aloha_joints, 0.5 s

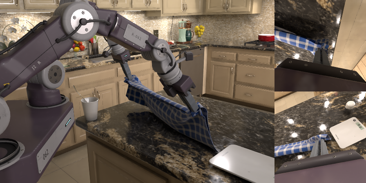R joints -35 46 73 -5 25 7, 575 162 167, 51 31 -80, 52 -85 0, 6. L joints 63 34 86 16 43 139, 332 614 170, 30 19 -93, -52 85 0, 4. Torso joints 739. Camera 410 -694 480, -3 96 -28, 100 2 -3
[1.099, 0.590, 1.499, 0.272, 0.756, 2.424, 0.04, -0.609, 0.798, 1.266, -0.085, 0.441, 0.125, 0.06, 0.739]

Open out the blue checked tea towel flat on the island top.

[1.035, 0.783, 1.019, 0.370, 0.833, 2.479, 0.00, -0.604, 0.909, 1.009, -0.115, 0.362, 0.144, 0.06, 0.739]
